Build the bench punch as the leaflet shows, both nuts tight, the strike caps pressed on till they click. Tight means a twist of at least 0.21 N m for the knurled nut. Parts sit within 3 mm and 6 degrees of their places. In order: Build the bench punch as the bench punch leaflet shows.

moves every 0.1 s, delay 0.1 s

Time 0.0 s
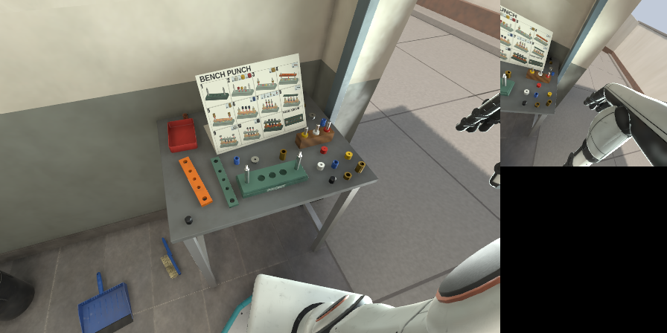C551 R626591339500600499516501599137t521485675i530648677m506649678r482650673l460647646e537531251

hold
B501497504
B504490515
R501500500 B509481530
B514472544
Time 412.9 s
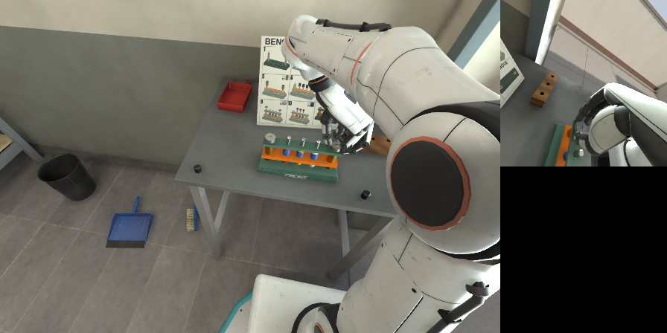C549 R560615374499600501589501455022t521545676i534586678m509589678r485561579l469560572e541534285

R499500500499514500500
hold
hold
hold
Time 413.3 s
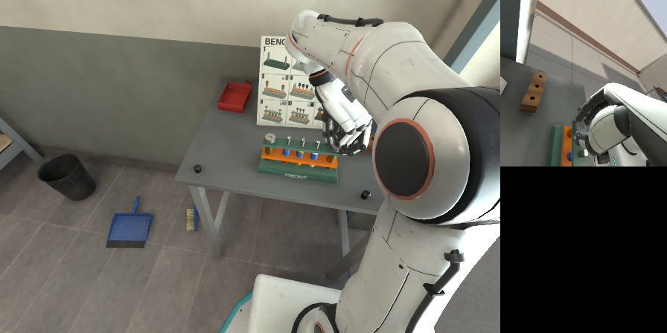C550 R560615374500600500583500445022t521545676i534586678m509590678r485561579l469560572e541535289

Rt504517495i498490497m500488495
Rt504520494i498489496m499487494
Rm499486494
R500499499500503500500t504520494
R500499499500507500500
R500500499500510501500
R500500499500511501500
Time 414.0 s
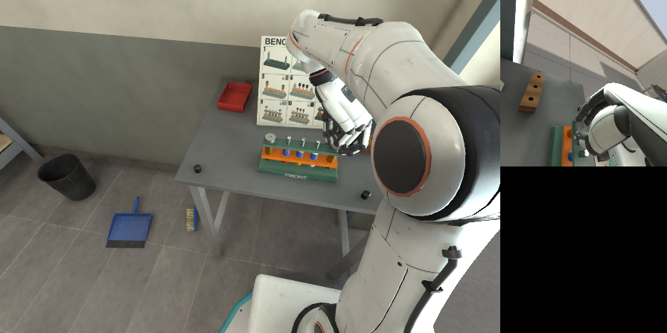C550 R560615374500600500581500441021t521545676i534585678m508589678r485561579l469560572e541535290

R499499499500512500500
R499499499500512500500
R500499499500509500500
R500499499500507500500
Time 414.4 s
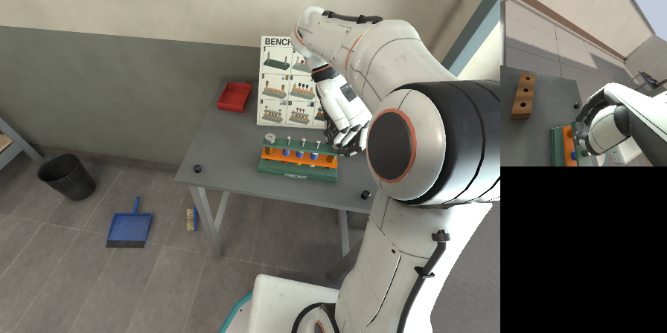C550 R560615374500600500568500427021t520545676i534585678m508589678r485561579l469560572e541537295

hold
hold
hold
R499499499500503501500t506520494
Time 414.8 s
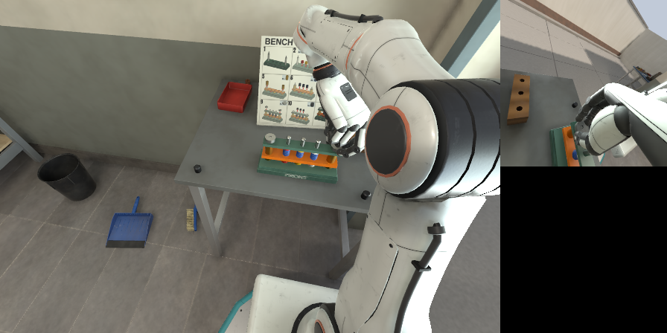C550 R560615374500600500565500424020t520545676i534585678m508589678r485561579l469560572e542537296

R499499498500507501500
R500499498500510500500
R500499499500512500500
R500499499500512500500
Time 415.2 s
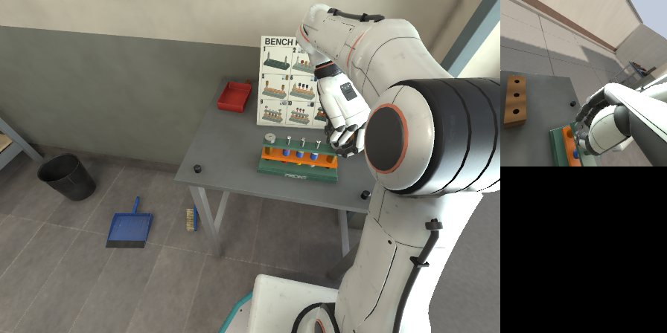C550 R559615374500600500557500418020t520545676i534585678m508588678r485561579l469560572e542538298

R500499498500512500500
R500499498500510500500
R500499499500507501500
R500499498500504501500
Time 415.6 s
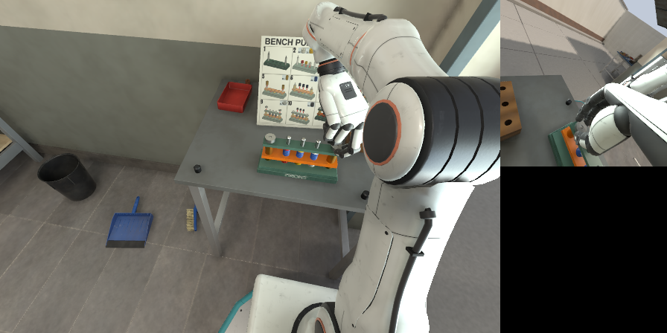C550 R559615374500600500543500410020t520545676i535585678m508588678r485561579l469560572e543540301

Rt507521494i497489497
hold
hold
R499500499500503500500
R499500499500507500500
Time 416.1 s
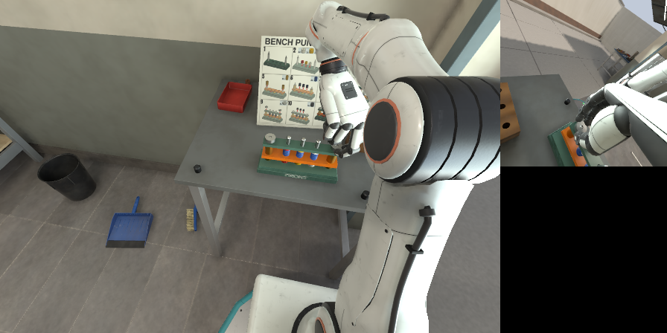C550 R560615374500600500541501409020t519545676i534584678m508588677r485561579l469560572e544540301

R499500499500510500500
R500500498500511500500t508521493i497489496
R500500498500512501500
R500499499500512501500
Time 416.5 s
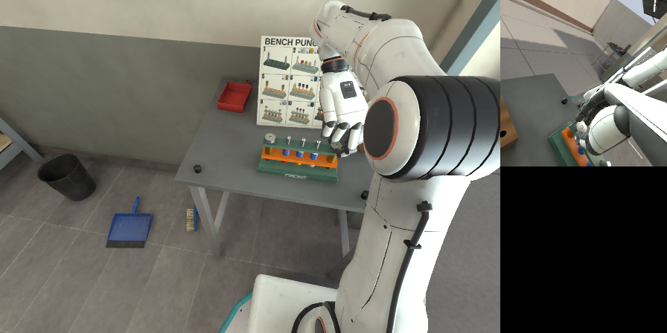C550 R559616374500600500530500405020t519545676i534584678m508588677r485561579l469560572e544541303

R499499499500510500500
R499499499500508500500
Rt510521494
hold
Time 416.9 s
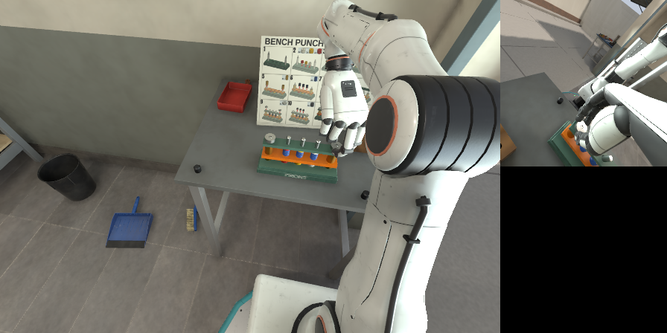C550 R559615374500600500516500401020t519545676i534584678m508588677r485561579l469560572e546542305

hold
R499499498500504501500
R499499498500508501500
R499499498501510500500
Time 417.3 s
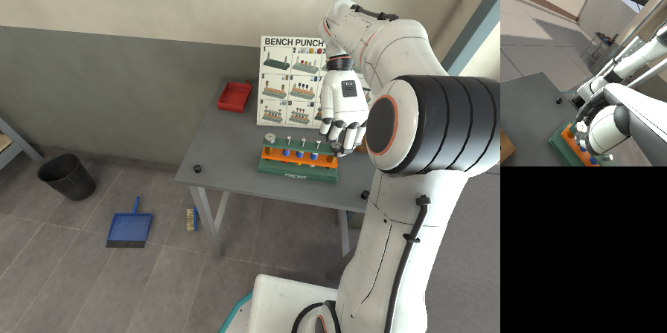C550 R559615374500600500514500401020t519545676i534584678m508588677r485561579l469560572e546542305

R499499498501511500500
R499499499500511500500t511522493
R499499499500508501500
R499499499500505501500
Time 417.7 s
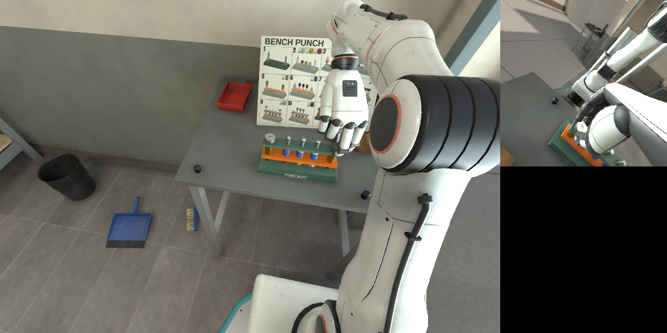C550 R559616374500600501500501400020t519545676i534584678m508588677r485561579l469560572e547542306

hold
hold
R499499498500504500500
R499499498500508500500t512522493
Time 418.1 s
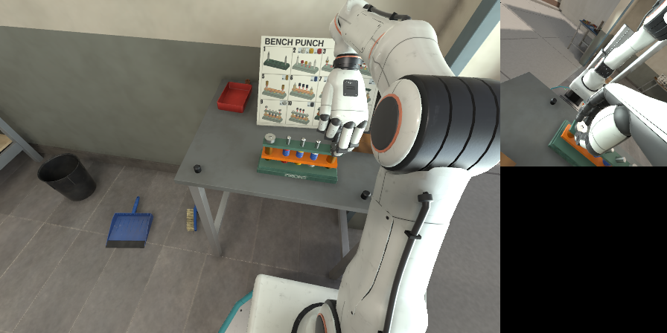C550 R559616374500600500496500400020t519545676i534584678m508588677r485561579l469560572e548543306

R499499498500511500500
R499499498500513501500
R499499498500512501500
R499499499500509500500
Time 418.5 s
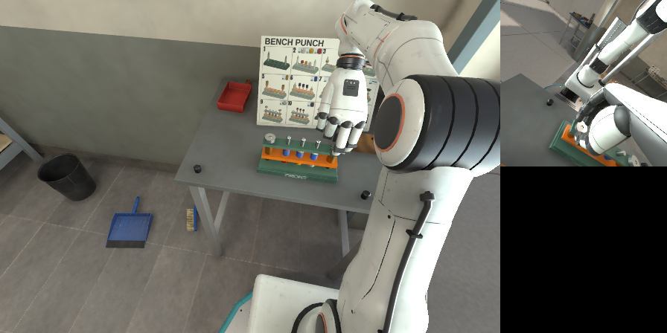C550 R560616374500600500483500401020t519545676i534584678m508588677r485561579l469560572e549543306

R498499499
Rt514522493
R498499499501502501500
hold
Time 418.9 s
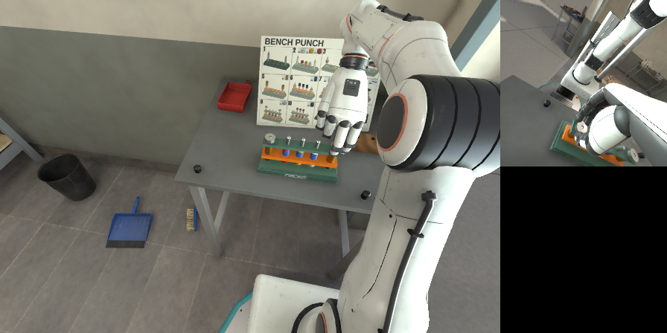C550 R560616374501600500477500403020t519545676i534583678m508588677r485561579l469560572e550543306

hold
Rt510517495i497492497m500490496
Rt504506499i499497499m500497499
Rt500499500i500501500m500501500
Rt500499500i500501500m500501500
Rt501498500i500502500m500501500
Rt501498500i499502500m500502500
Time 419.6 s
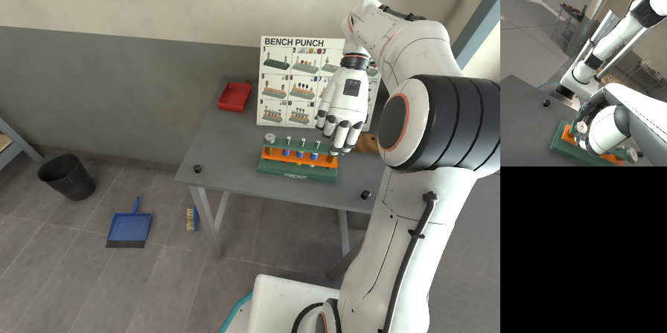C550 R559615374500600501476501403024t518543676i535585678m509590678r485561579l469560572e550543306

Rt501495500i499507500m500505500r500499502l500499502
Rt501495500i499509500l500500504
Rt501497500i499509499r500497508l500498505
Rt502499500i500504500r500498505l501497508
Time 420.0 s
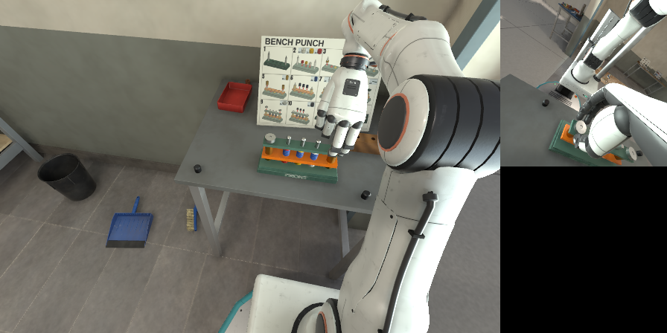C550 R559615374500600501475501403036t520538676i534594678m509595678r486560582l468559575e550543306

Ri499500500r501496506
Ri500498500r501498505l501499503
Rl501500502
R500497498500498500500r500500503l501500502
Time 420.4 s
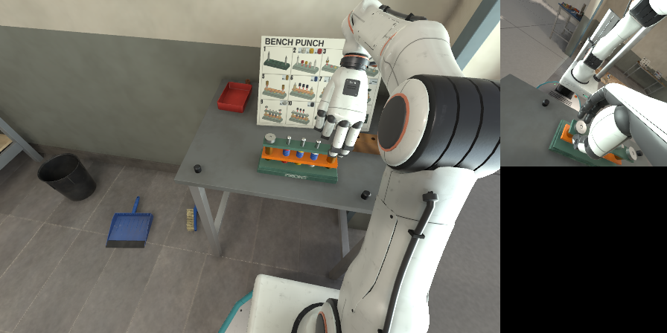C550 R559615374500600501475501403037t521537676i533596678m509595678r486556589l469556582e550543306

R499495499500495500500r499501502
R498494499500490500500r499501502l500499502
R498495499500484500500r500501502
R499496499500477500500
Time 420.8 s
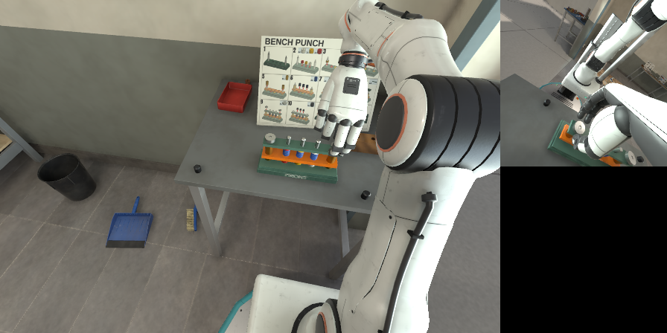C550 R559614374499600501483501401037t521537676i534595678m509595678r486556592l470556584e549542306

R500498499500473499500l501500500
R500499499500471499500
R500499499500472499500
R500495499500476500500
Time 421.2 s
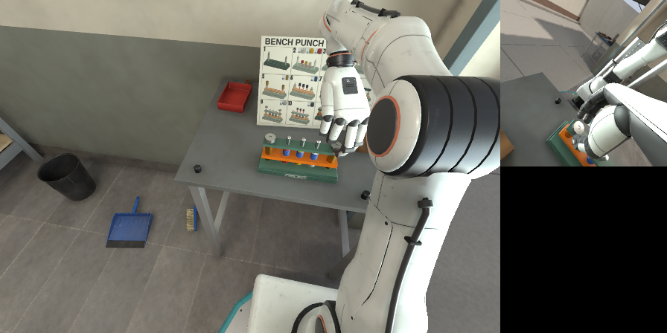C550 R559613374499600501522501402037t521537676i534595678m509595678r486557594l470555585e545541303

R500492499500479500500
R500490499500480499500
R501489499500481499500
R501490498500481500500
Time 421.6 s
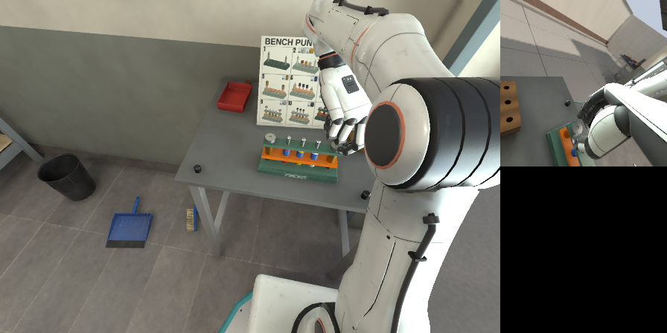C550 R559610373499600500557501418037t521537676i534595678m509595678r486557594l470555585e542538296

R501491499501481500500
R500494499501476500500
R500497499500471500500
R500499498501469499500
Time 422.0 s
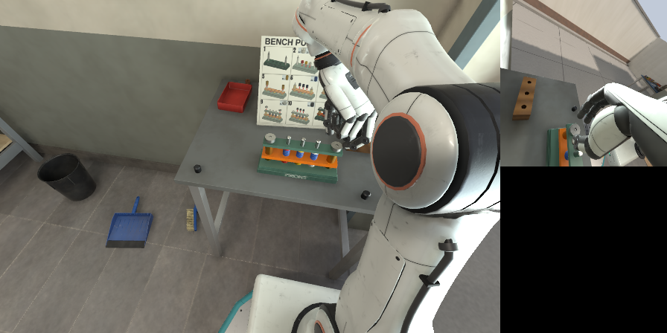C550 R559607373498600500578501437037t521537676i534595678m509595678r486557594l470555585e541535290

R501499497501471499500
R506499492501482500500
R513500486501494500500
R521501479
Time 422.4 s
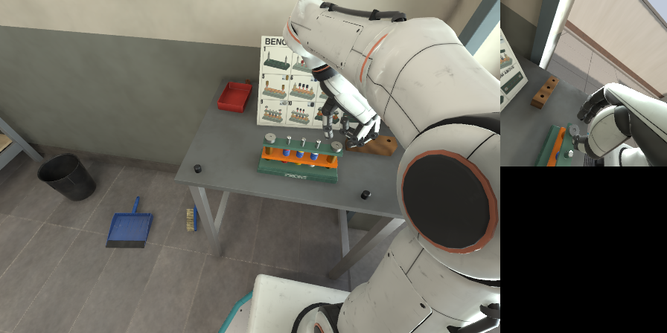C549 R561607372499600500596501472037t521537676i534595678m509595678r486557594l470555585e542532278

R525501474500500500500
R527501471
R526503471
R523506475500498499500
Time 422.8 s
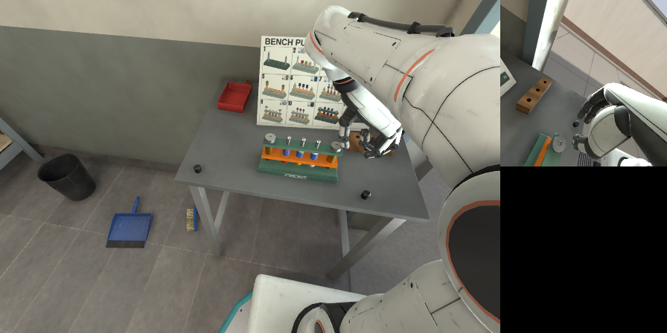C549 R571608362498600500596502473037t521537676i534595678m509595678r486557594l470555585e544531266

R519509480500495499500
R513510486500490499500
R509510491500484499500
R506511494500482499500
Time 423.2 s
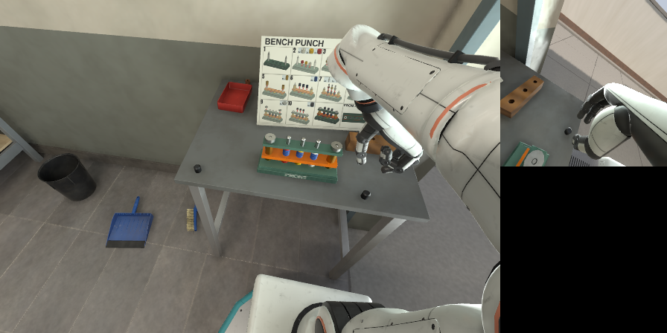C549 R579612354498600501598502482037t521537676i534595678m509595678r486557594l470555585e544531255

R504513495500482499500
R504513495500482499500
R504513495500482500500
R504513496501482500500
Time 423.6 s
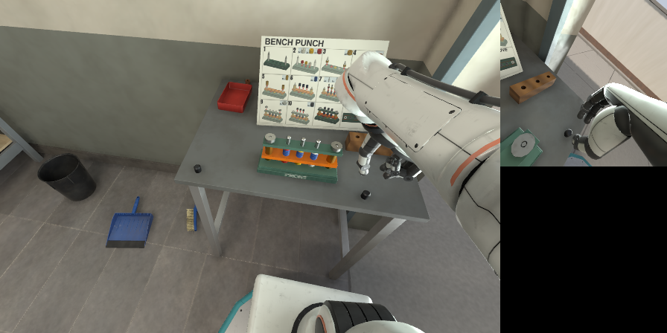C549 R582618352499600499600501510037t521537676i534595678m509595678r486557594l470555585e543532245

R504515497501483500500
R503521497501488500500
R502527497501493499500
R501529498
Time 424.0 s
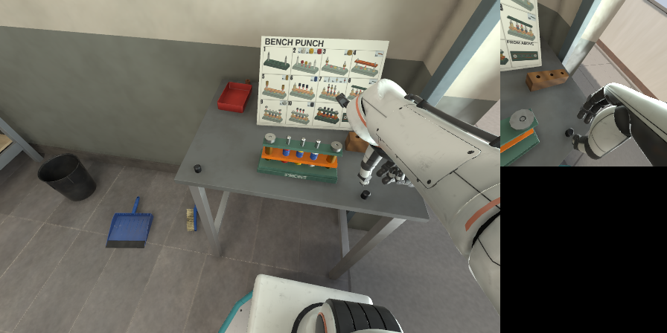C549 R583625350498600499594502533037t521537676i534595678m509595678r486557594l470555585e541534239

R501525500
R500518500
R500511500
R500505500
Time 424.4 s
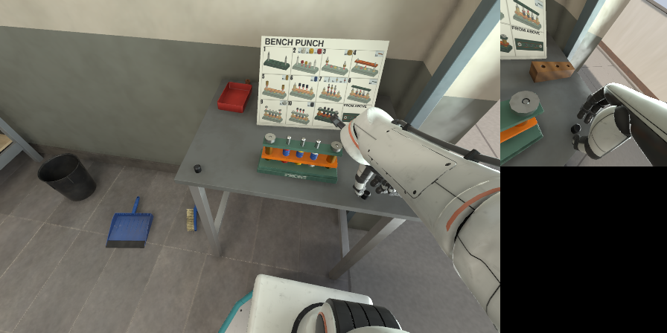C549 R584636350499600499593501536037t521537676i534595678m509595678r486557594l470555585e541533241

hold
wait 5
R501500500
hold
hold
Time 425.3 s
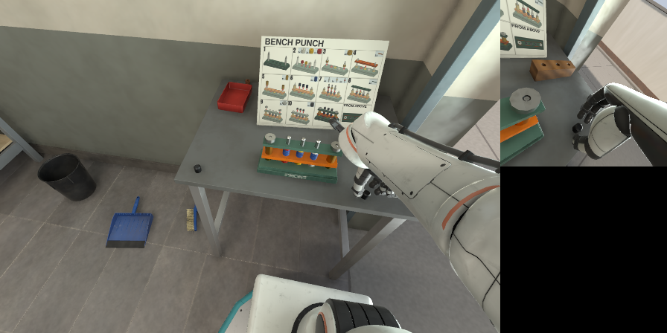C549 R584638350499600500593501536037t521537676i534595678m509595678r486557594l470555585e541533242

R500500500
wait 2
R502502500
R504504501
R503506500
R502506500
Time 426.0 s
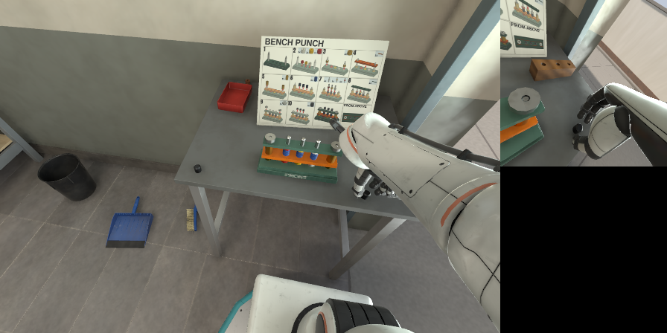C549 R584639351499600500593501536037t521537676i534595678m509595678r486557594l470555585e541532243

R501505500
R500503500
R500502499
hold
